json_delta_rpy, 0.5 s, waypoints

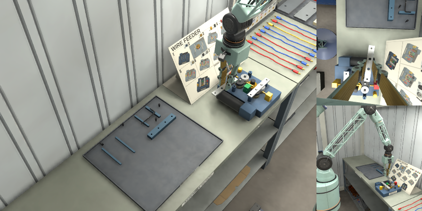R 714 -91 913, 1 1 -100, 100 -10 1, 23. Base. Camera 122 929 2099, 46 -46 -76, -73 -69 -3

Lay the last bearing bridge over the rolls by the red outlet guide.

{"arm": {"position": {"x": -14.2, "y": -115.0, "z": 6.7}, "rotation": {"roll": 0.2, "pitch": 0.2, "yaw": 4.3}, "grip": 0.00}, "base": {"forward": -0.1, "left": 0.0, "turn_left": 0.0}}
